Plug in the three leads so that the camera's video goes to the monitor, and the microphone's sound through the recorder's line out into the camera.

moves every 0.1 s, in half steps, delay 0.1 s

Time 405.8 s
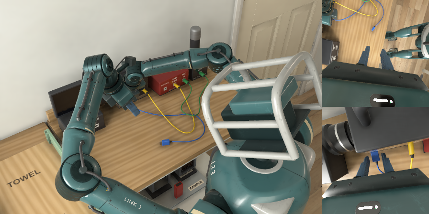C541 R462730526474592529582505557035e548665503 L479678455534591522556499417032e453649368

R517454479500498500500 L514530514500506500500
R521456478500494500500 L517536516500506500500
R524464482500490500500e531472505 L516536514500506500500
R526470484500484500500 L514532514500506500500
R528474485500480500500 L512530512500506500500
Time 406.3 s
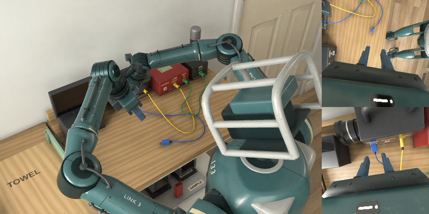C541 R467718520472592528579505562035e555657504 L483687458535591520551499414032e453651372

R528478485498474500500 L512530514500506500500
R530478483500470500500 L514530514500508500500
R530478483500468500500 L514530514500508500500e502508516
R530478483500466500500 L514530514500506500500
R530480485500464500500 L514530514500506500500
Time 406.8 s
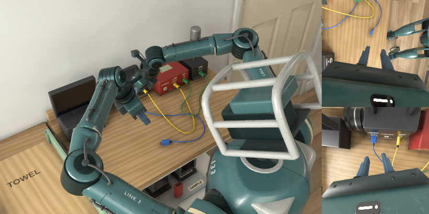C541 R476712516466592519559505581035e568654508 L487695462536591517545499410032e453655377

R528482487500464500500 L514530514500506500500
R526484488500466498500 L514532514500506500500
R524484484500466498504e533502505 L512534512500506500500
R522484484500468500500 L512534510500506500500
R522482486500470500500 L512532510500508500500e502512514
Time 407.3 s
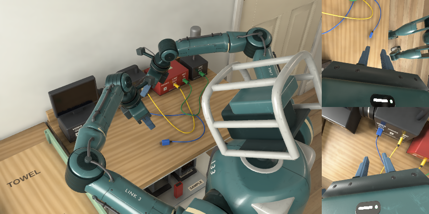C541 R484707512461592507529505596039e580656511 L491704465537592515539499408032e454659382

R520484487498472500497 L510530513502508500500
R518484487498472500500 L510532511500506500500
R520486489500474498500 L510532511500506500500
R520484489500474500500 L510530513500506500500
R519486489500472500500 L512530512500508500500
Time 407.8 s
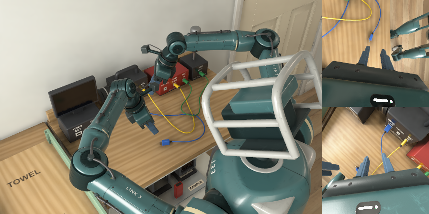C541 R490703508461592496503505600036e587658512 L494713468539591513533499406032e454664386

R519490489500472500500 L512532512500508500500
R519490489500474500500 L510532511500506500500e506512515
R520488487500474500504 L508532511500506500500
R518486487500472500500 L508534511500508500500
R517486489500472498500 L510536513500508500500
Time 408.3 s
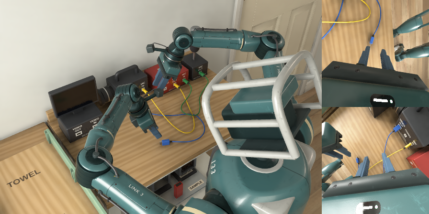C541 R496699505463592486476505597040e591660513 L497722471540591510526499403032e456668391

R515490490500474498500 L508532511502506500500
R515492490500474500500e506498499 L506532509502506500500
R515492492500476500500 L504530510500506500500
R511492492500480500500 L506526509500506500500
R507496495500486500503 L503518508
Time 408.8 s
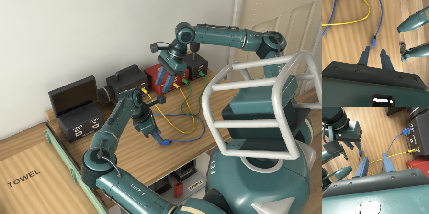C541 R500696503468592478453505588040e593661513 L499731474540591507520499402032e458675395

R504498497500490500500 L503512506500502500500
R502498498500494500495 L503508504
L500504502
hold
R500500500
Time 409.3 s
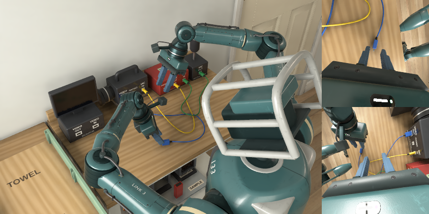C541 R501696502469592476448505585038e592661513 L499733475540591507518499402032e459677397

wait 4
L503506504
L503512506500500500497e505498505
L505518505
L505522503500500500493
L504522501
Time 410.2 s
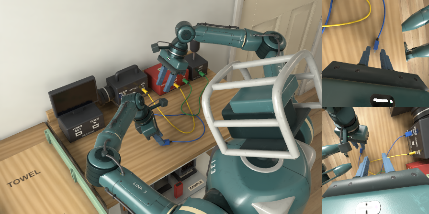C541 R501696502469592476448505585038e593661513 L500736476540591507518499402025e460677398

L502518502
L502512500
L500508500
L500506500
L502502500500500500503
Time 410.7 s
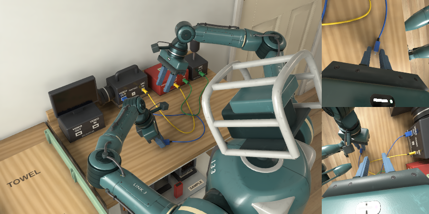C541 R501696502469592476448505585038e593661513 L501740476540591507518499402024e460680399

hold
hold
L500500500500500500473
hold
hold
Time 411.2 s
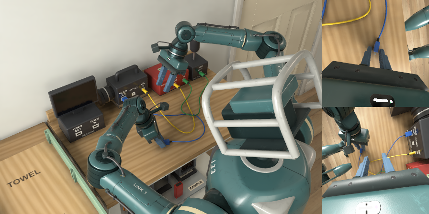C541 R501696502469592476448505585038e593661513 L501740476540591507518499402019e460680399

hold
hold
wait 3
L493488495504494501500
L487474492509486503500
L478460491515480504500
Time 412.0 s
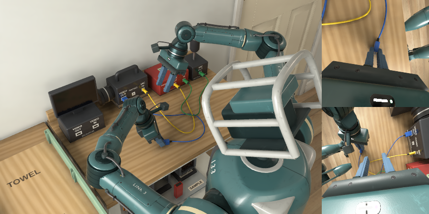C541 R501696502469592476448505585038e593661513 L501739476540591509520500402011e459679398

L474454490519476507500e469456444
L476456490524478508500
L479464493524482510500
L481468497526484512500
L482470499528486514500e491460457
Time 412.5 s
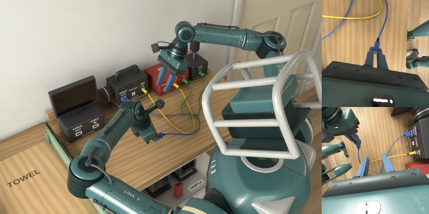C541 R501696502469592476448505585038e593661513 L494728474529590533538521410011e452669384

L482472499528486514500
L484472501529488516500
L486474500531490517500
L486478500531490517500
L486480500529492518500
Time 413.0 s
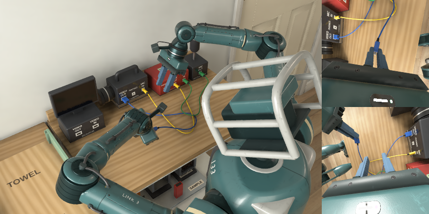C541 R501696502469592476448505585038e592661513 L490721474511579560543550425011e450658374

L486482502529496518500
L488482502529498518500
L490482502529498520500
L490482504529498520500
L488482504529498520500e484544486
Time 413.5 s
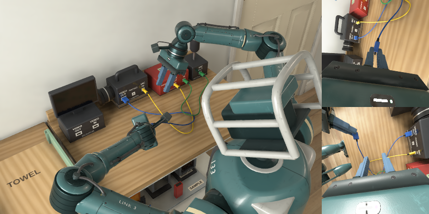C541 R501696502469592476448505585038e592661513 L486716474497560580535575444011e447662368

L488480502529498520500
L490480502529498520500
L490484504529498520500
L488486504529498520500
L490486504529500520500
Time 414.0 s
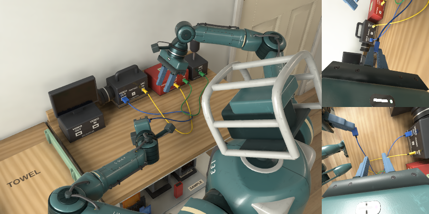C541 R501696502469592476448505585038e592661513 L484711475486535593520593468011e444675365

L492486503529500520500
Re500502500 L494490503527500518500e499546496
L494492503523500515500
L496494501516500512500
L498496500511500508500
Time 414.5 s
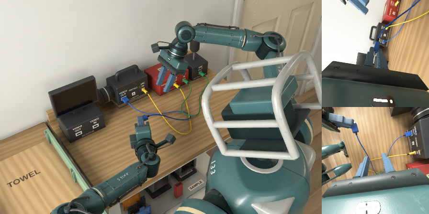C541 R501696502469592476448505585038e592661513 L481708476482508598504600493011e443688363

L500498500507500505500
hold
hold
L500500502
hold
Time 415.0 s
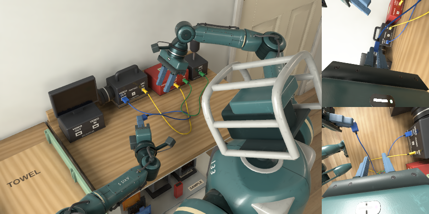C541 R501696502469592476448505585038e592661513 L481707476482501598500600499011e443691363

R495502493
R489504480500498500500
R480508463
R472512448e473488496
R466516439500498500500
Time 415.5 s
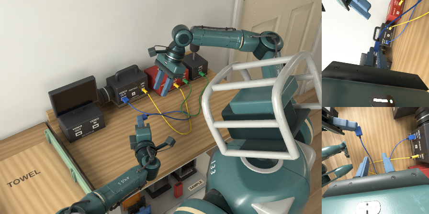C541 R497697496469592475447505585038e590661513 L481707476482501598500600498011e443691363

R463516435
R466516440498498500500
R472510448e466486491
R477508459500498500500
R485504470
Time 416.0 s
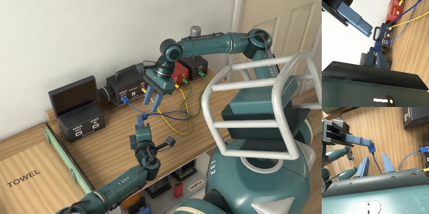C541 R488701480470592474445506584038e580658512 L481707476482501598500600498011e443691363

R491502481
R494500491
R497500496
hold
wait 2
R498506498
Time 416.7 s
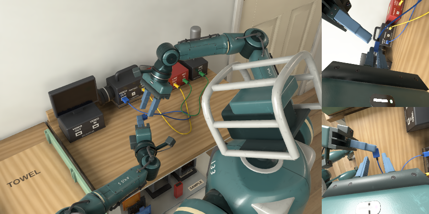C541 R486701477470592475445505583038e576657511 L481707476482501598500600498011e443691363

R496510499500500500497
R495516497500500500507
R493520495
R493520495
R493516497500500500497
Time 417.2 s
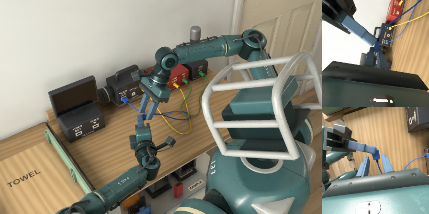C541 R485705476470592474445505583035e575658511 L481707476482501598500600498011e443691363

R496512499500500500507
R498508498
hold
R500502500
R500500500500500500469
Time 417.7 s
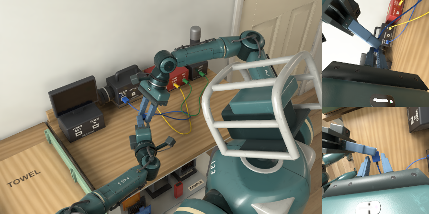C541 R484708475470592475445505583032e574659511 L481707476482501598500600498011e443691363

hold
hold
R502500498 L498500500
hold
hold
L496500501500498500515
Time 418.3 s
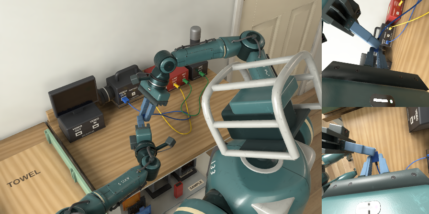C541 R484708476470592475445505584020e574659511 L481707476483501598500600499011e443691363

hold
hold
hold
L503500493500500500504
L505500479
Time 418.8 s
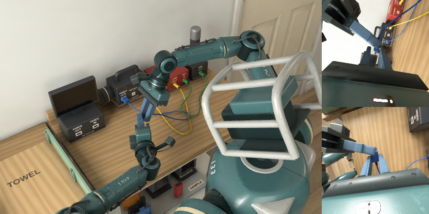C541 R484708476470592474445505583020e574659511 L481707476482501598500600499026e443691363

L507500465
L508500458
L506500463
L506502473
L503502483
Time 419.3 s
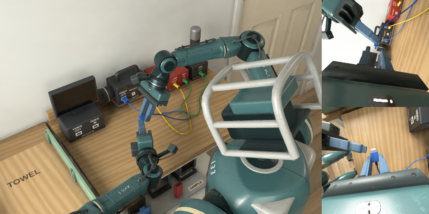C541 R484708476470592474445505583020e574659511 L483707467482501598500600499030e442692356

L501500494
L500498498
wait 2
L500500500
hold
R494500499500504500500 L497498496498500498505
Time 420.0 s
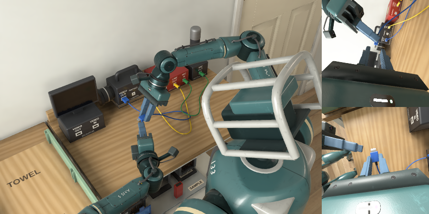C541 R484708476470592475445505583020e574659511 L483707465482501598500600499030e442692354

R484500499500510500500 L496494490493500493500e499472492
R471502498500518500500 L491486483484500488504
R461504496500526500500 L488476478477500485500
R454504493500532500500 L487472472475500484500
R455504495500532502500e464480475 L487474470473500482500
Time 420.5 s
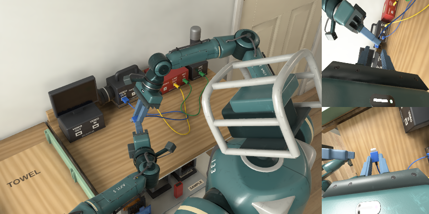C541 R477708475467592479459506591020e569656509 L481703461482516597509599485035e441682350

R457508499500532502500 L487476470473500482505
R460510502500534500500 L489474471473500480500
R462512504500532500500 L489472471473500480500
R466514503500532500500 L491474469471500482500
R468518503500534500500 L491474467471500482504e540420459
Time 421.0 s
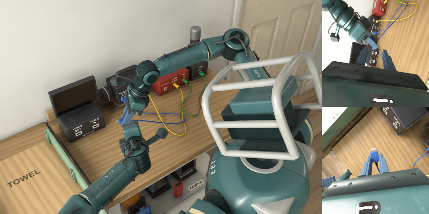C541 R465711474462592491490506599020e559652503 L478696452488543589525589461040e446662338

R468518503500532502500 L493476467473500480500
R468520505500532502500e463488473 L493474469475500480503
R470520503502532500500 L495474468473500480500
R472522502502532500500 L497476468471498480500
R474528502500532500500 L499476468473500480500
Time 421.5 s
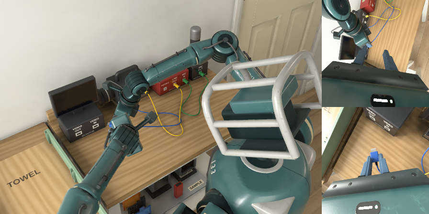C541 R456716475461592504521505598020e549650496 L475688443497566575540570441047e455646328

R474528502498532500500 L499476468473502480505e505496493
R472528504500534500500 L501474465473500480500
R473528506502532500500 L501472465473500482500
R475530510500532500500 L501472465473500482500
R478530514500532502500e467514471 L501474467473500482504
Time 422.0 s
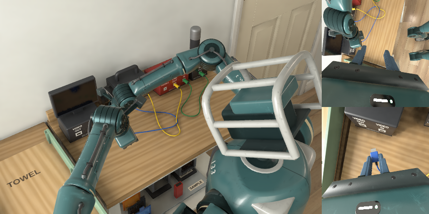C541 R449724476464592515550505586020e538652488 L475681434510582556550545426052e456645327

R478528516500532502500 L501472467473500482500
R480526515500532500500 L501472465473500482500
R481526519500534500500 L500474464473500480500e504486512
R481522523500530500500 L499476466475500482504
R482518529500526498500 L499476470477500485500
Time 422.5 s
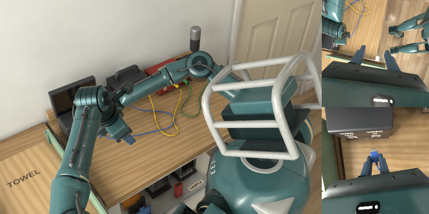C541 R442732481471592526575505566020e529658481 L475673424526590534555515418059e457642330

R486516528500520498500 L501482478482500489500
R491512520500514500500 L500488486489500492500
R494506511500510500500 L500494490493500495500
R497502507 L501496494495500497500
R498502502
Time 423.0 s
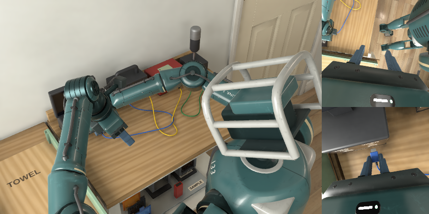C541 R439735487476593529584505554020e524665478 L475669419534591523556500417060e457641333

L500500500
hold
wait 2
R500500502
R498500502
R497500505
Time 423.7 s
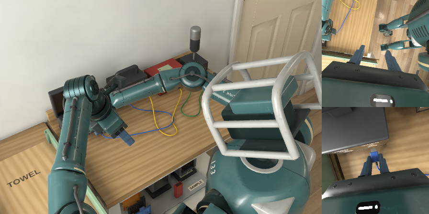C541 R439735487476592529584505554020e524665478 L475669419534591522556499417060e457641333

R496500503
R496500503
R497500505
R497500507
hold
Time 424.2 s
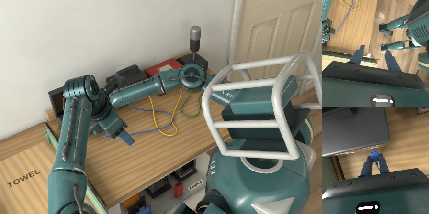C541 R438735488476593529584505555020e523666477 L475669419534591522556499417060e457641333

R499498504
hold
R498498502
hold
R498498502
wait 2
R498498502
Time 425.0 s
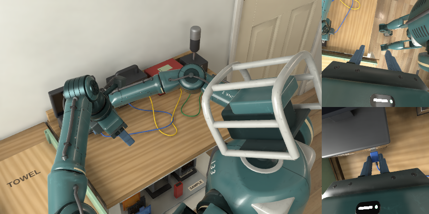C541 R438736489476593529584505554020e523667477 L475669419534591522556499417060e457641333

R497498505
hold
R497498505
hold
R497498507
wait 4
R495498507
